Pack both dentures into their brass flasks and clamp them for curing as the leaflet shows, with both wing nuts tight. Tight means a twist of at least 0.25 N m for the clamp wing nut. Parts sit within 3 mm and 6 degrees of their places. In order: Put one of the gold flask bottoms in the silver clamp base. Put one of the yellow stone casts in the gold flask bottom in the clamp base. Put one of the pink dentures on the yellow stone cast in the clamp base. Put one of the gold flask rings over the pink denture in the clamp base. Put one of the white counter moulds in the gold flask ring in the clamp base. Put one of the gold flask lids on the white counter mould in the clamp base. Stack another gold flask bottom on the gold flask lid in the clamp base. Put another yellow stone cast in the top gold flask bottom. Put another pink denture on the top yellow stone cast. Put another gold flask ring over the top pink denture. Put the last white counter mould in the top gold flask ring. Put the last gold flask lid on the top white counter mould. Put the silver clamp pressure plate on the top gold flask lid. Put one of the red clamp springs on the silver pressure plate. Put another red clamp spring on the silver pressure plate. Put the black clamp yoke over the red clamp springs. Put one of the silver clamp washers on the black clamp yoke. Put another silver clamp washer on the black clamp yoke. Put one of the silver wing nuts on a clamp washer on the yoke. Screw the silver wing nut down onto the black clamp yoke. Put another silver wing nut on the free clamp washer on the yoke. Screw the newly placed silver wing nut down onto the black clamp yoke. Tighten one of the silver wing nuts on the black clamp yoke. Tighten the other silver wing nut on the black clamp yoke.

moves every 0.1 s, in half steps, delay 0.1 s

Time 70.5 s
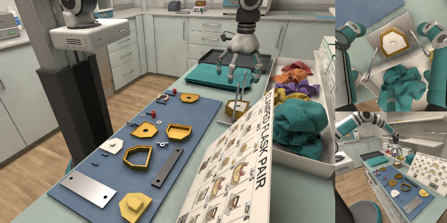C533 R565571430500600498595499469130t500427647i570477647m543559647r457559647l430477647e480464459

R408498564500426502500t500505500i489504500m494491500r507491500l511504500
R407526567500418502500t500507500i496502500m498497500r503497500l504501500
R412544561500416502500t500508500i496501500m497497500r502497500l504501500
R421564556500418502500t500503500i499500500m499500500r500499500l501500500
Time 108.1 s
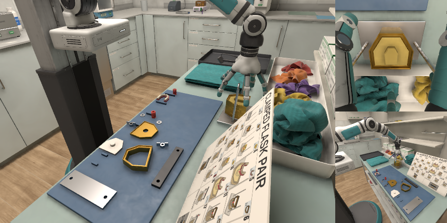C533 R571591426499600501599501514158t500413647i613463629m551570647r448571647l387463629e486480456

R490410502500508500500t500510500m494491500r506491500
R472408511500510500500t500507500m494491500r506491500
R451422521500510500500t500505500m493491500r506491500
R425454533500510500500t500505500m493491500r506491500
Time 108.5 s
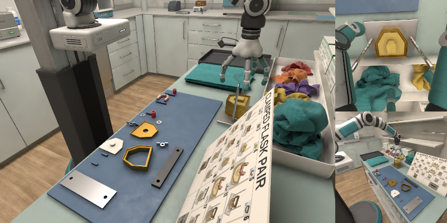C533 R568575427499600501600501509132t500426647i613463629m543559647r456561647l387463629e481468458

R402484543500510500500t500506500m493491500r507491500
R391510549500510500500t500507500m493491500r507491500
R391524549500508502500t500508500m493490500r507491500
R393538547500508502500t500508500m493490500r507491500
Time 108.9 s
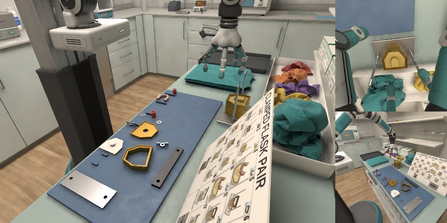C533 R550570436500600500600500501111t500432647i613463629m535549647r463550647l387463629e470449463

R397548546500510502500t500508500m493490500r507491500
R399554546502510500500t500508500m493491500r507490500
R400558543502508500500t500508500m497496500r506491500
R402560543500508500500t500509500m497496500r503495500
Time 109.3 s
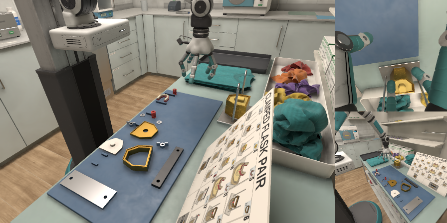C533 R528580446500600500600500494086t500442647i613463629m527538647r471540647l387463629e462441466

R404558543500508502500t500510500r502497500
R402558543500510502500t500511500
R404556543500510500500t500503499m498497499r503496499l501501501
R415550536500508500500t500501500m500499500r501499500l500501500
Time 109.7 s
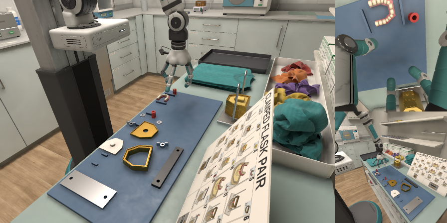C533 R507593456500600500599500488071t500454647i613463629m525534647r475535647l387463629e462440468

R432540529500506500500t500502500m500501500
R453528519m501501500r499501500l499500499
R470516512500502500500
R485506505
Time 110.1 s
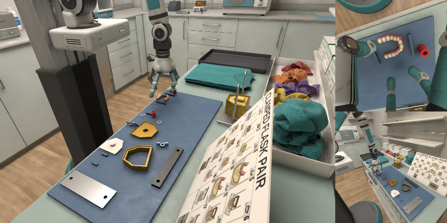C533 R493602463500600500599500483068t500457647i613463629m524534646r476533647l387464629e464442470

hold
hold
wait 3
R500500498
hold
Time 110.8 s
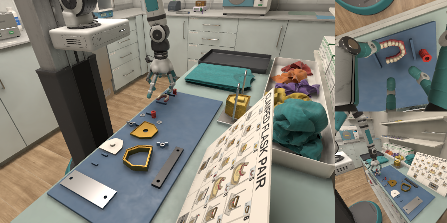C533 R491603463500600500598500483068t500458647i613463629m525534646r475534647l387464629e465442470

hold
hold
R498512498
R495528497
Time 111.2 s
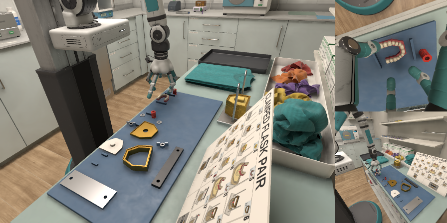C533 R491604463500600500598500483068t500458647i613463629m525534646r475534647l387464629e465442470

R495540497
R495544497
R498534498
R498520498t500502500m499499500r501499500
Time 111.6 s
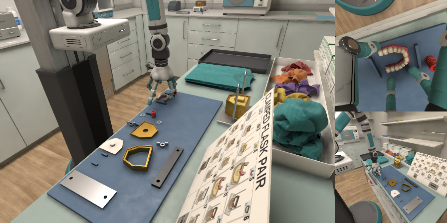C533 R491613463500600500598500483068t500458647i613463629m525534646r475534647l387464629e471449468

R498508500t500505500m497497500r503496500
R498504500t500505500
Rt500505500m498497500r503496500
Rt500505500m501500500r503496500
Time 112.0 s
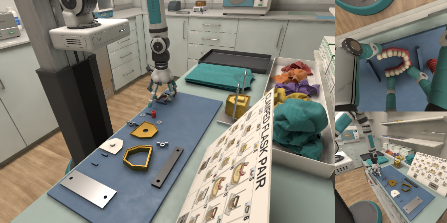C533 R491615463500600500598500483061t500462647i613463629m523532646r478531647l387464629e473452467

R498498498t500500499r503496500
Rt500499500r501499500
Rt500504499m498497500r502498499l501500501
Rt500509498i497501503m496495499r503496498l505501504
Rt500512496i494502505m495493498r504494497l506502505
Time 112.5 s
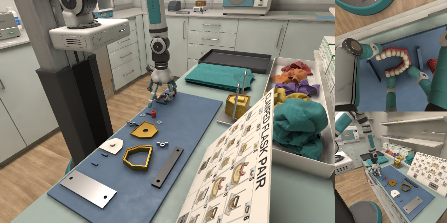C533 R491615463500600500598500483059t500463647i613463629m523532646r479529647l387464629e473452467

Ri494502505r503493497l506502505
Ri494502505m496493498l506502505
Rt500509497i494502505r503492497l506502505
Ri494502505l506502504
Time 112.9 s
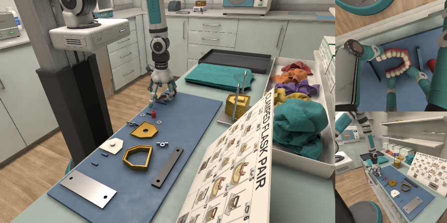C533 R491615463500600500598500483056t500465646i606465635m522531646r480529646l394466635e473452467

Ri494502504l506502504
Ri495502503l507502504
Ri497501502r503492498l507502504
Ri495502503l507502504
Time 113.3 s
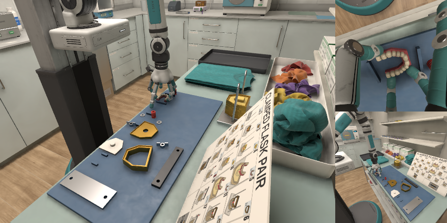C533 R491615463500600500598500483055t500465646i599468640m522531646r480529646l401468640e473452467

Ri495502503l507502504
R498494498
R498488498
R498480498i497501501l502501501
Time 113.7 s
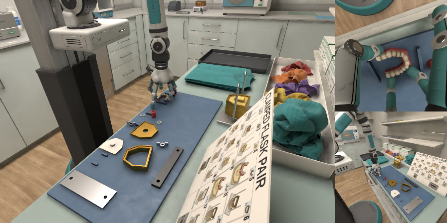C533 R491614463500600500598500483055t500465646i594470643m522531646r480528646l409470644e473451467

R498474500
R498468500
R498466498i497501501
R498470498
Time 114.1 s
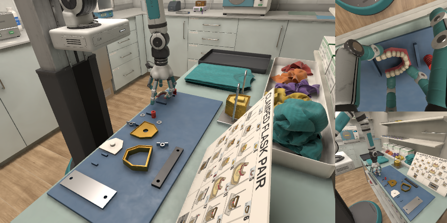C533 R491609463500600500598500482055t500465646i591471644m522531646r480528646l410471645e469447468

R498478498
R498488500
hold
R498498498
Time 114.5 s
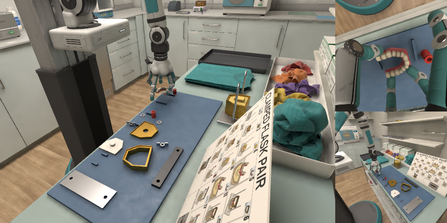C533 R491605463500600500598500483055t500465646i589471645m522531646r480528646l410471645e466443469

hold
R502498498500498500500
R511492494500492500500
R526484487500484500500
R552472474500472500500
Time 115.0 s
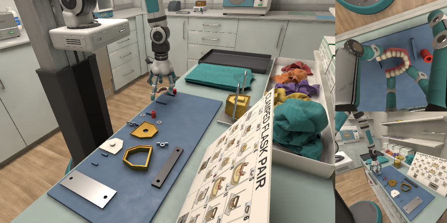C533 R492604462500600500599500485055t500465646i589471645m522531646r480528646l410471645e466443469

R575460464502458500500
R590452459502450500500m497492497r502491497
R597448455500446500500
R601448452500444500500
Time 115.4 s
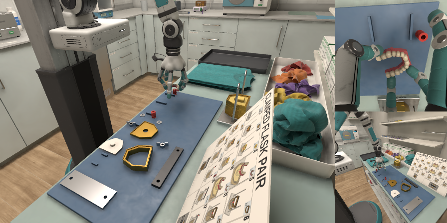C533 R507597456500600501599500513055t500465646i589471645m522530646r479528646l410471645e464442467

R601448452500444500500
R599448453500444500500m498493498r503492498
R599448453500444500500
R599448453500444500500
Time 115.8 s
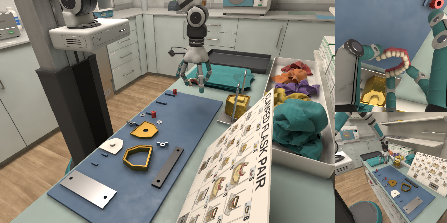C533 R529586446499600500585501553055t500465647i589471645m521530646r479528646l410471645e466445465

R601450454500444500500
R603456454500444500500
R603466452500444500500
R595480454502448500500
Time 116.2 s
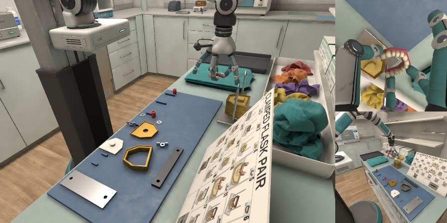C533 R551575436498600500556501583055t500465647i589471645m522530646r479528647l410471645e473454462

R584494460502456498500
R558524473500470498500
R534554483500484498500
R513574492500492498500
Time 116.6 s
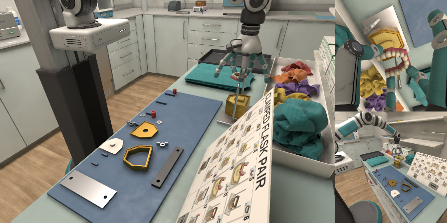C533 R569575427497600501526500597055t500465647i589471645m522530646r479528647l410471645e483470458

R503576495
R498558500
R498534500
R496514501
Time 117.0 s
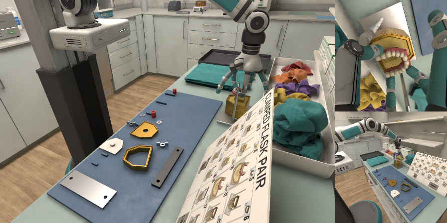C533 R571590426497600500523500597055t500465647i589471645m522530646r479528647l410471645e487481456

hold
R498498498
hold
R498500498m499493499r503492497
R496510501500500498500
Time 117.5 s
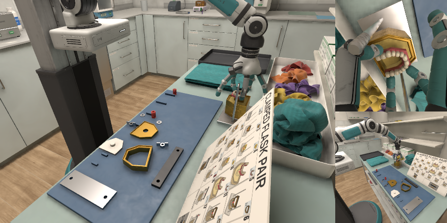C533 R571593426498600500523500597055t500465647i589471645m522530646r479528647l410471645e487482456

R496518501
R496518501502500498500
R498514500t500507498m499495498r501494498
R498508500t500502499m499498499r500498499
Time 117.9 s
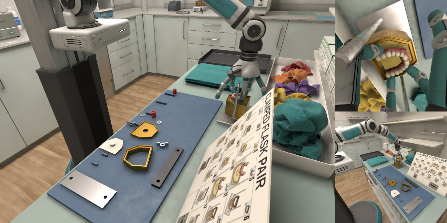C533 R571596427499600500523500597055t500465647i589471645m522530646r480528646l410471645e487483456

R498502500t500499500m500501500r499500500
Rr499501500
Rm501501500
R498496498t500499500m501501500r499501500
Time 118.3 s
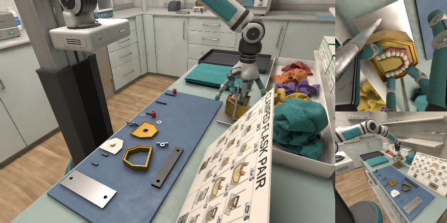C533 R571597427499600501523500597058t500463647i589471645m522530646r479529646l410471645e487484456

R498492498t500497500i502499499m503503500r498503500l498499499
R498480498t500493499i509497495m504505500r496505500l491497495
R498468500t500495499i513496493m503504500l485495491
R496466501t500497500i517494489m501502500r498504500l485495490
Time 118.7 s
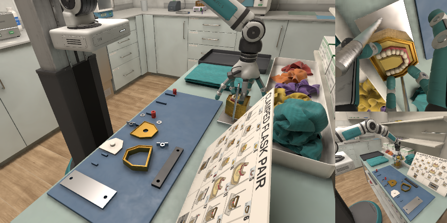C533 R571596427499600501523500597064t500460647i591471644m525533646r477531647l408470644e487483456

R496470501i514495490r499502500l486495490
R498482498i510497492m499500500l490497492
Ri507498495
Rl497499497
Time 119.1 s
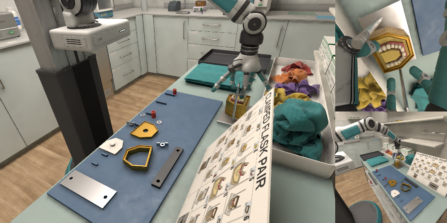C533 R571590427499600501523500597070t500457647i608465633m526535646r475535647l390464632e486479456

Rl497499497
Ri501500499
hold
R496496501l497499497
hold
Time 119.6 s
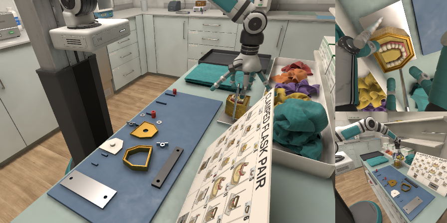C533 R571590427499600501523500597070t500457647i612464629m525535646r475535647l389464631e486479456

hold
hold
R498480498
R498462498
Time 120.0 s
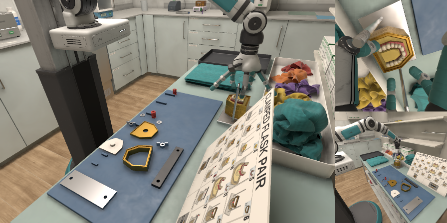C533 R571590427499600501523500597070t500457647i613464629m525535646r475535647l389464631e486479456

R496454499
R496462501
R498478500
R498492498
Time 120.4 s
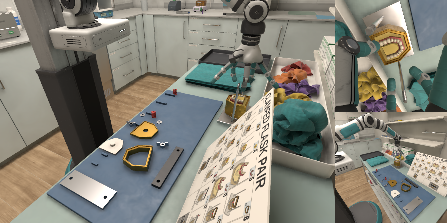C533 R571581427499600501523500597070t500457647i613464629m525535646r475535647l389464631e484474457

hold
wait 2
Rt500494502i496501503m504505502r496506502l501500501
R498498500t500478504i488504510m513517504r487518504l510503508
Rt500463502i479506514m521529502r478530502l519506513
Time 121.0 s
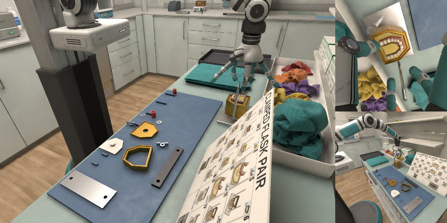C533 R571581427499600501523500597072t500456647i612464630m526536647r474536647l389464631e484474457

Rt500463498i477507514m523532498r477532498l523507513
Ri482505510m517523496r483523496l517506509
Rt500485497
Rt500493498
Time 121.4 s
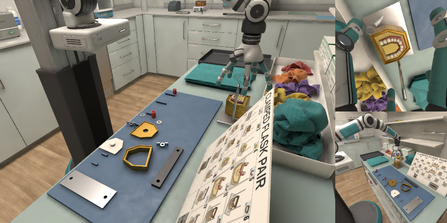C533 R571581427499600501523500597153t500416648i590471645m550568648r450569648l411471645e484474457

hold
R495498497t500506500i498501500m499499500r501499500l503500501
R482500489500502500500t500511500i495502500m497496500r503496500l506501500
R465504478t500513500i492503500m495493500r505493500l509502500
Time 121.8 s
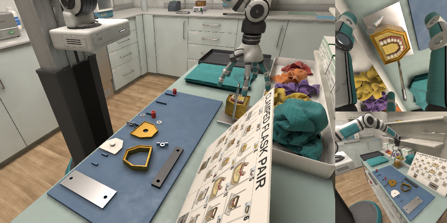C533 R571581427499600501523500597158t500410647i585472647m553572647r447573647l414472646e484474457

R438510461500504500500t500510500i491503500m494492500r506492500l510503500
R412516443500504500500t500507500i490503500m493491500r506492500l510504500
R396518432500506500500t500505500i490503500m493491500r506492500l510504500
R389520427500506500500t500504500i490503500m493491500r506492500l510504500
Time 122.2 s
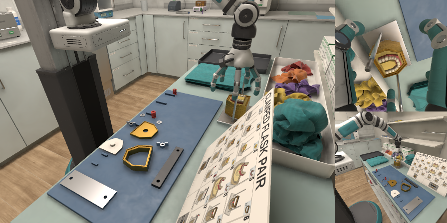C533 R559584419499600501525500597138t500424647i574476647m546563647r454563647l426476647e479467453

R387522428500506500500t500504500i490503500m494491500r506492500l511503500
R389522427498506500500t500505500i490503500m494492500r506492500l511503500
R389520427498508500500t500506500i492503500m498497500r505493500l504501500
R389520429500508500500t500508500i496501500m497497500r502497500l504501500
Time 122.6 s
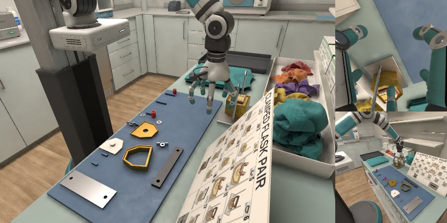C533 R535589403500600500530500596118t500430647i563479647m538552647r461554647l438480647e469459444

R387520430500506500500t500508500i497501500r502497500l502501500
R387522430498506500500t500499500i495502500m496495500r503496500l506502500
R389520427498506500500t500497500i500500499m500499500r500500499l501500500
R389522429500506502500t500500499i500500499r500499500
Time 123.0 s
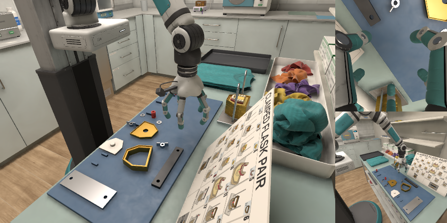C533 R511593388500600500535500594107t500438647i558481647m535549647r464550647l442481647e460456435

R389522429500506502500t500501500i500500499m500499500r501499500l501500500
R391522431498506500500t500505500i494502500m496495500r504494500l506502500
R403516437498506500500t500502500i501500500m500501500r500500499l499500500
R417514449498506500500t500503500m501501500r499501500l498500500
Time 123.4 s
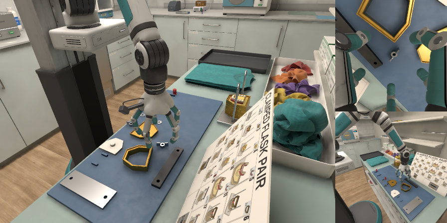C533 R487598372500600500539499592104t500437647i556482646m535547647r465548647l444482647e449457425

R442510464t500501500i503499500r498503500
R464506480
R484500493
R494498499m500501500
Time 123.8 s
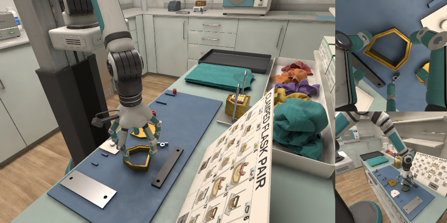C533 R474601364500600500541500591104t500439647i557481646m535548647r465548647l443482647e443459420

hold
R500498502500502500500
hold
R500500500500500500500
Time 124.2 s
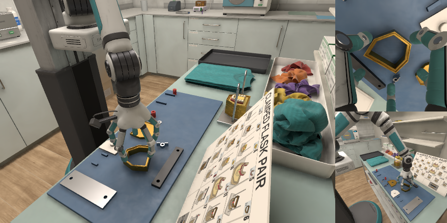C533 R473601364500600500542500591104t500439647i557481646m535549647r465548647l443482647e442459419

R500512500
R500526498
R502538498
R500544500
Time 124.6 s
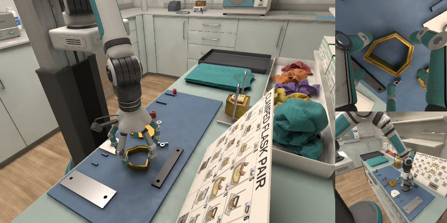C533 R474605363500600500541500591104t500439647i557481646m535549647r465548647l443482647e443461418

R498534502
R498520502t500502500i498501500m499499500r501499500l501500500
R498508502t500505500i495502500m498496500r503496500l504501500
R498502502
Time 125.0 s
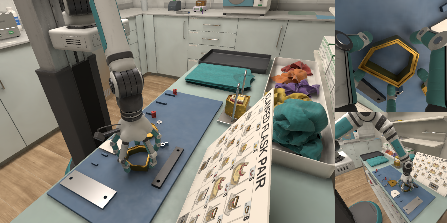C533 R474612363500600500541500591103t500440647i557482646m535549647r465548647l443482647e445466415

Rt500505500i495502500m497496500r503496500l505501500
Rt500505500i495501500m497496500r503496500l505502500
Rt500505500i495501500m497496500r501500500l505502500
Rt500505500i495501501m497496500r500501500l500500499
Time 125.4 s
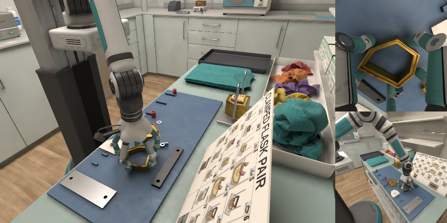C533 R474612363500600500541500591093t500446647i551484646m532544647r467545647l447483647e445467415

Rt500501500i500500501m497496500r500501500l499499500
Rt500505499i494502499m496495499r505493499l507502499
Rt500513497i482506496m489485496r513482496l521506496
Rt500522494i471510491m482476491r520473492l532510491
Rt500523493i469510489m481474489r521474490l533509490
Rr521477491l531507491
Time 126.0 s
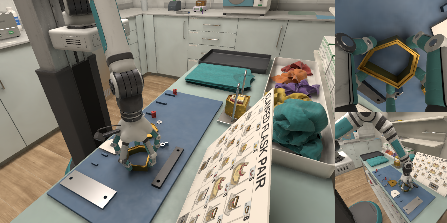C533 R474612363500600500542500591086t500449646i548484647m530541647r467541646l450486646e445467415

Ri469510490m480475490r522480492l531504492
Rt500522494l531503491
Rr523480491
hold
Rr524481491l531501491
hold
R500492502
R500486502r525482491l532500491
R498478502
R498470502
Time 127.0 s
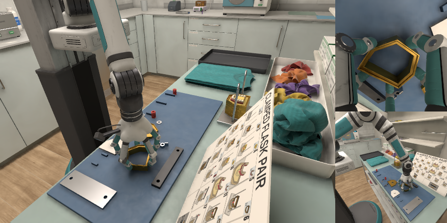C533 R474612363500600500542500591085t500450646i548484646m530540646r468539646l450487646e445466415

R498462500m479476490r526483491l532498491
R500460500
R500466500
R498476502r527483491l533497491
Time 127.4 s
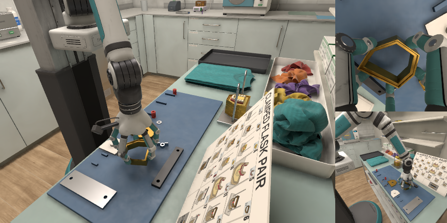C533 R474605363500600500542500591085t500450646i548484646m530540646r468540646l451487646e443462418

R498484502
hold
Ri469510489m478476490r528484491l533496491
hold
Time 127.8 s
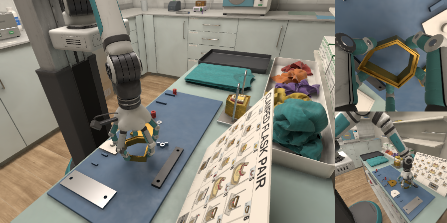C533 R474602363500600500541500591085t500450646i548484646m530540646r468540646l451487646e443460419

Rr528485491l533495491
hold
R501496504m477477490l533494491
hold
Rr529486491l533493491
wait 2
R508492513500502500500
